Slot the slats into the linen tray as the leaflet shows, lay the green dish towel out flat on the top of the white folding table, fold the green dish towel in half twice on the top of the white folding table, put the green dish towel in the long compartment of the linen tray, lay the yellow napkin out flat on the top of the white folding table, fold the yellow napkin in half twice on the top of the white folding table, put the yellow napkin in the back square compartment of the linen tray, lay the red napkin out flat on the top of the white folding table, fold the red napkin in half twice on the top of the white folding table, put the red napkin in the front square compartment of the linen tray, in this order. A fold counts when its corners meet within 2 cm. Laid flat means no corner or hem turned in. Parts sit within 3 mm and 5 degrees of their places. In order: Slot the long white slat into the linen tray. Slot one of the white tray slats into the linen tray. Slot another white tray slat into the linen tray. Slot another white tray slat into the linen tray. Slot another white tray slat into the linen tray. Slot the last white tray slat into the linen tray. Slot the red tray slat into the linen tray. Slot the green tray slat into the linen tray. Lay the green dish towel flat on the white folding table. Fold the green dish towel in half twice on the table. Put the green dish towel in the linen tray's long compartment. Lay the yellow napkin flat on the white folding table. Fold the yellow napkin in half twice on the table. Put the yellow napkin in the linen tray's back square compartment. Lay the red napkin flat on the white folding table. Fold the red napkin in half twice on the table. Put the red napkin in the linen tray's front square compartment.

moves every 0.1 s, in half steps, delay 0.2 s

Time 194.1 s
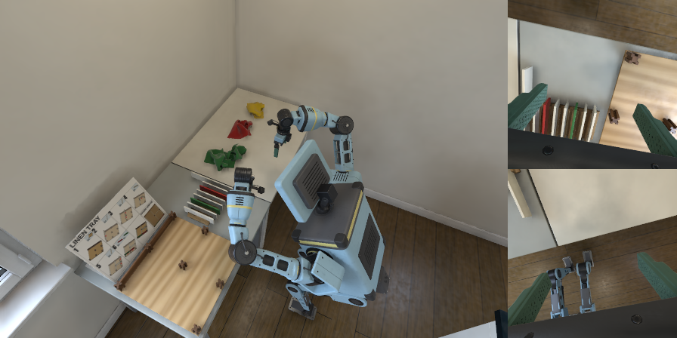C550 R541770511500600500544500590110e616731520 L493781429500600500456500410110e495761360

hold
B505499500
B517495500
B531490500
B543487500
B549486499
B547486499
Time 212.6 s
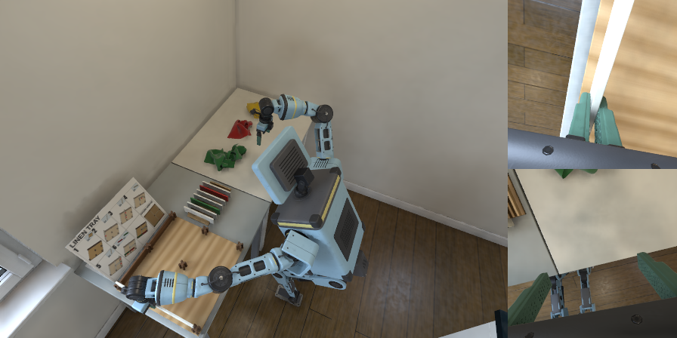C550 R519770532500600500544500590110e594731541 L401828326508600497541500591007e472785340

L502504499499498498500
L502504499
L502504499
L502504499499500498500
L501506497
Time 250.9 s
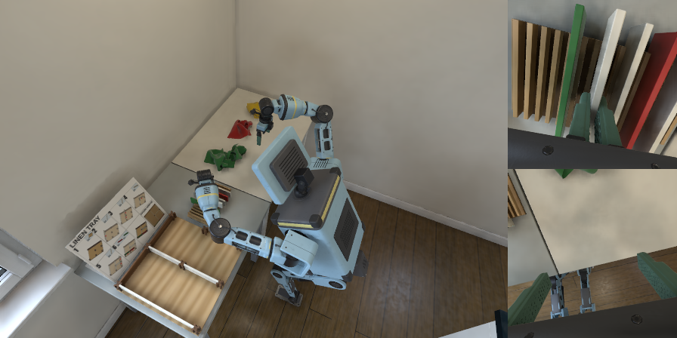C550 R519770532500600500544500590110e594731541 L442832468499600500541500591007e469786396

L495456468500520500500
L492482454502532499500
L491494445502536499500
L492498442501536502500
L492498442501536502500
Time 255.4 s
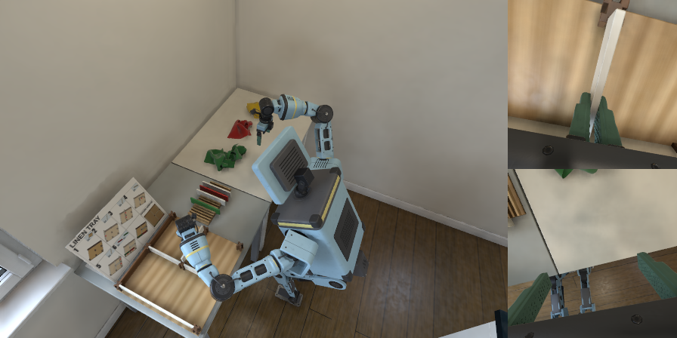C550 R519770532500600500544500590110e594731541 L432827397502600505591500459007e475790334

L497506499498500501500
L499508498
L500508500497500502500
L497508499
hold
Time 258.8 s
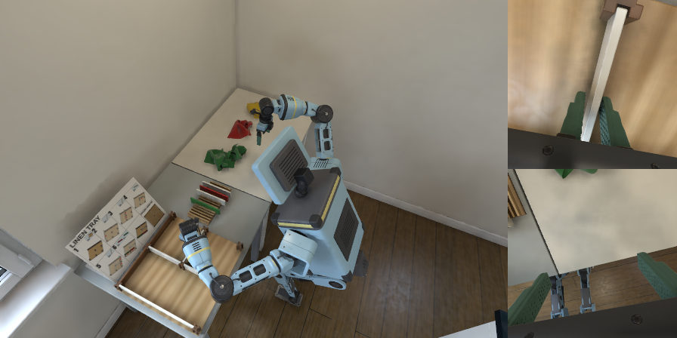C550 R519770532500600500544500590110e594731541 L432838397500600501591500459019e475793333

L503442521500490500500e490472522
L507460535499480498500
L510480550499470498500
L509494559500466500500
L510500564500466500500
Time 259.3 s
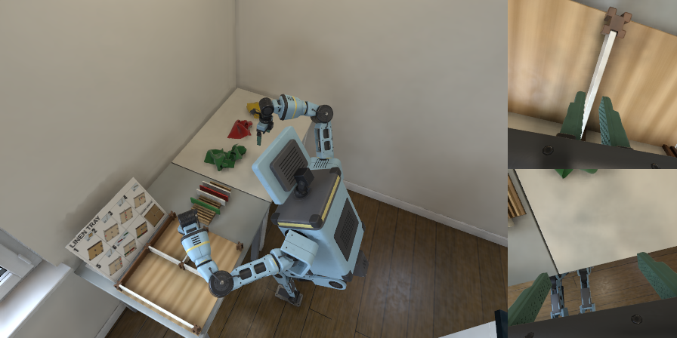C550 R519770532500600500544500590110e594731541 L433824402501600500595500469019e472787340

L511502563500464500500
L513504562500464500500
L512504560501466502500
L510500561501466502500
L510500561500464500500
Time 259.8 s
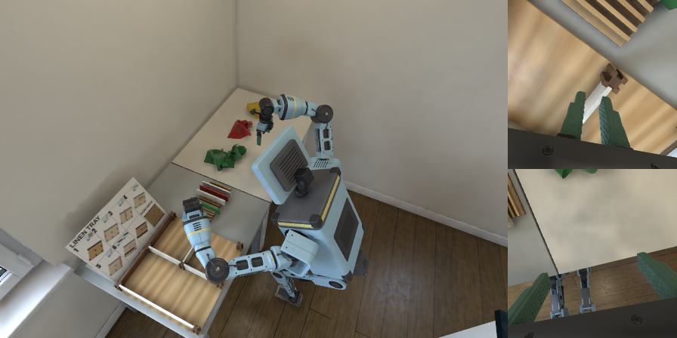C550 R519770532500600500544500590110e594731541 L436824420500600500600499503019e468787353

L512500560500464500500e493488551
L511500558500466500500
L511498558500466500500
L512500560500464500500
L510500561500464500500
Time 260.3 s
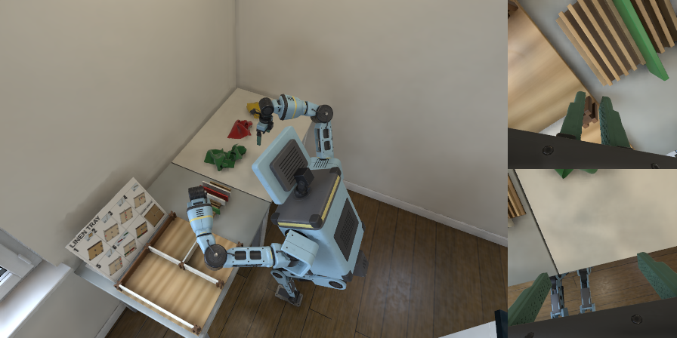C550 R519770532500600500544500590110e594731541 L439824436500600500593500536019e466785367

L510502561501466502500
L509502559501466502500
L509500559500464500500
L510500561500464500500
L510500561500466500500
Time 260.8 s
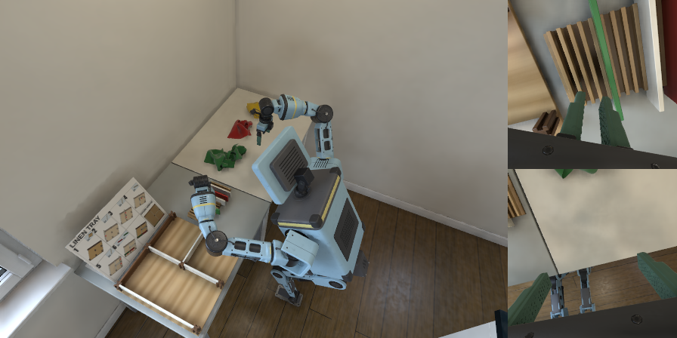C550 R519770532500600500544500590110e594731541 L442824453500600500576500565019e466784383

L509500559500466500500
L511502558501466502500
L511508554501468502500
L507516544500472500500
L503532526500484500500
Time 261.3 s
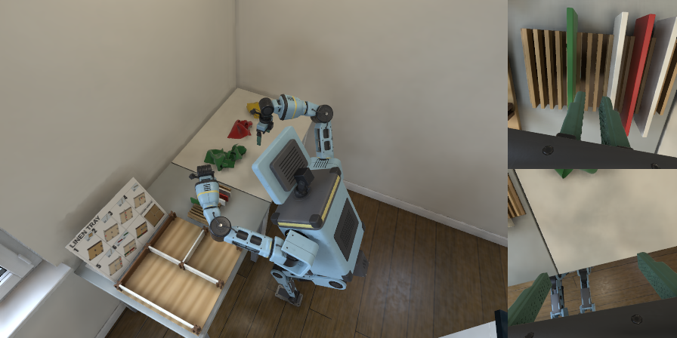C550 R519770532500600500544500590110e594731541 L444825470500600500550500587019e470783400

L500544512
L499546503
L501542502
L500540500
L500534500
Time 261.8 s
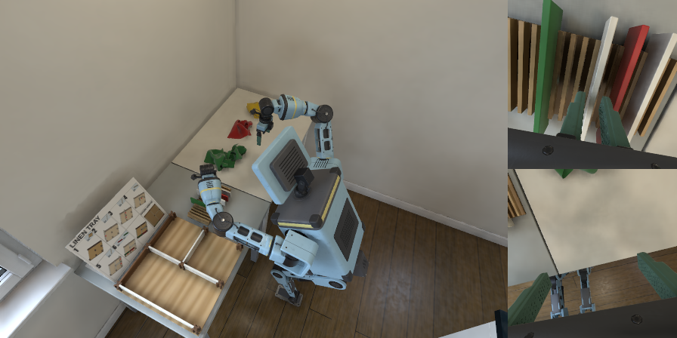C550 R519770532500600500544500590110e594731541 L445834475500600500541500591019e471789403

L499520498
hold
hold
L501498502500500500481
hold
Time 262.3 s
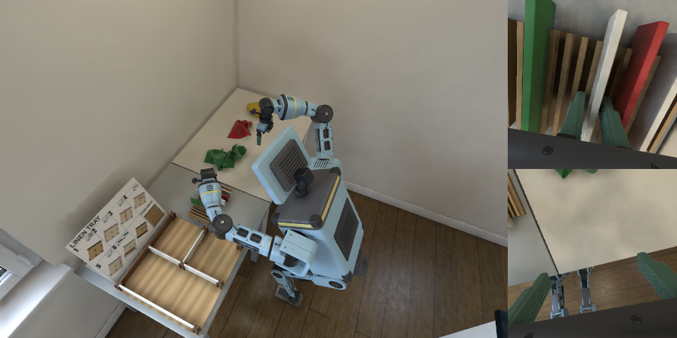C550 R519770532500600500544500590110e594731541 L445840475500600500541500591019e471791402

hold
hold
hold
hold
L501482497
L501462497
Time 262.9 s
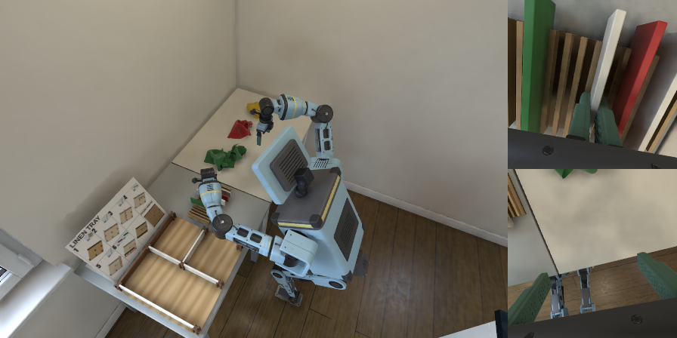C550 R519770532500600500544500590110e594731541 L445840475500600500541500591007e471791403

L499448498
L498442497
L494432490
L487432478
L471456450501500502500
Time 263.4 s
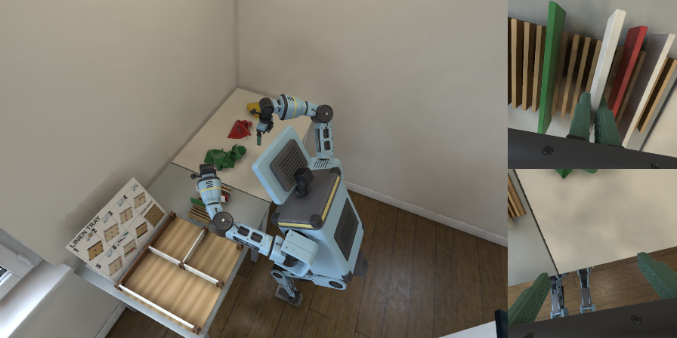C550 R519770532500600500544500590110e594731541 L444826474500600500541500591007e471784402

L455484422
L447498413501500502500
L449498416501500502500
L452498417501500502500
L452498417501500502500
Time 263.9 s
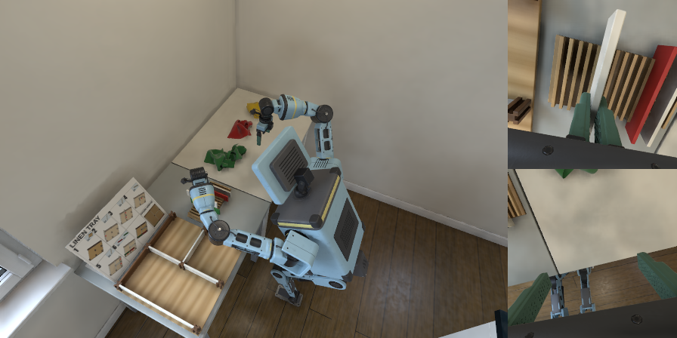C550 R519770532500600500544500590110e594731541 L433820454498600501541500591007e467782386

L452498422499500503500
L457498430499500503500
L468502445501500502500
L478506462501500502500
L486512480
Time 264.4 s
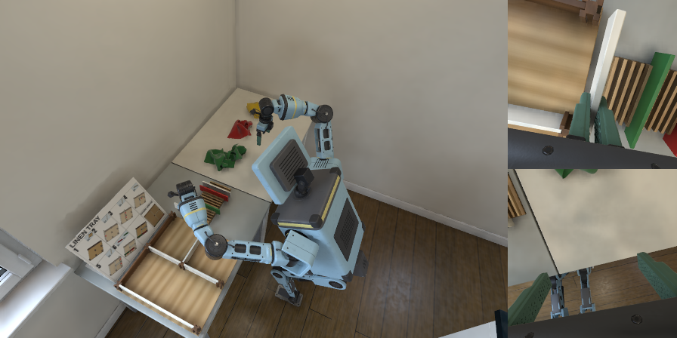C550 R519770532500600500544500590110e594731541 L421820434496600502541500591007e466783371

L492518491
L497520495
L499518498
L498510501
hold
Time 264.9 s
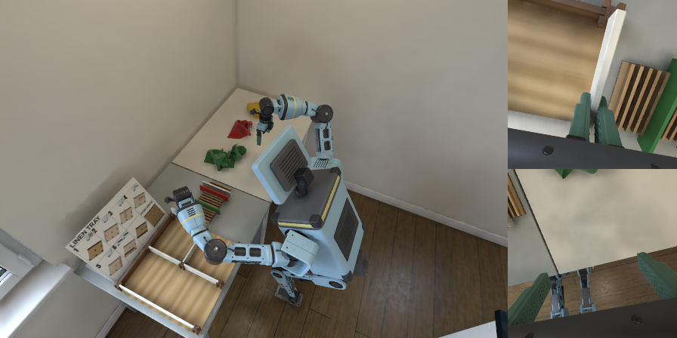C550 R519770532500600500544500590110e594731541 L419824431496600502541500591007e466785369

L501500502
hold
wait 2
L500502500
L498506501
L498506501
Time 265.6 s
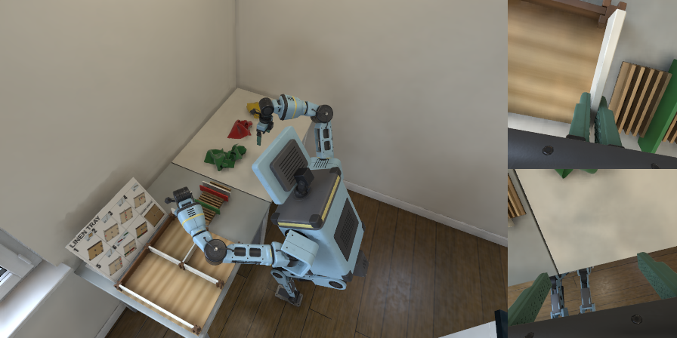C550 R519770532500600500544500590110e594731541 L419825431496600502541500591007e466785369

L500506500e501496497
L500506500
L500504500
L500504500
L500506500
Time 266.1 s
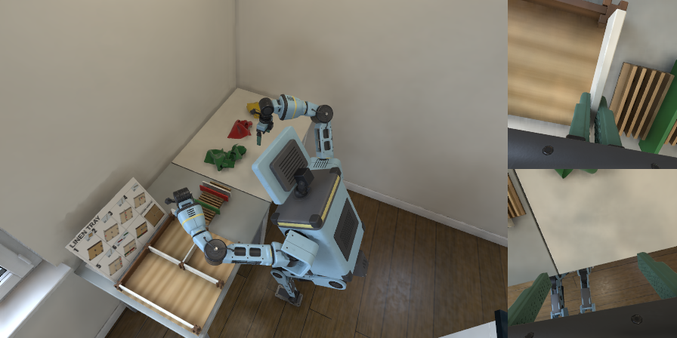C550 R519770532500600500544500590110e594731541 L419826431496600502541500591007e466785369

hold
L502500499
L503500498
hold
L502502499
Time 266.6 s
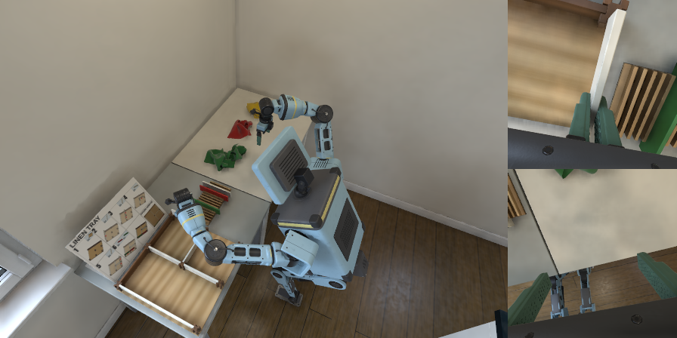C550 R519770532500600500544500590110e594731541 L419827431496600502541500591007e466786368

L500504500499500498500
L500506500
L500506500499500498500
L500506500
L500504500499500498500
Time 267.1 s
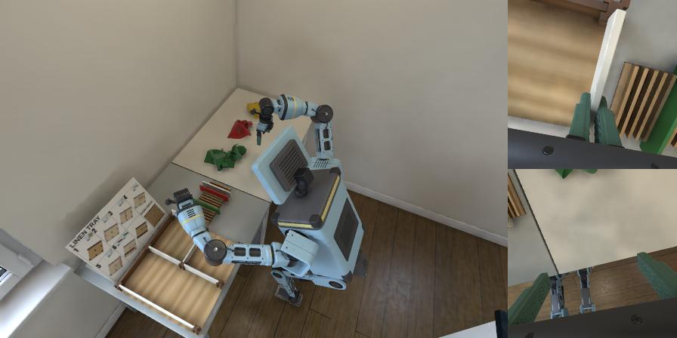C550 R519770532500600500544500590110e594731541 L419828431496600502541500591007e466786369

L500504500
L500506500499500498500
hold
hold
hold
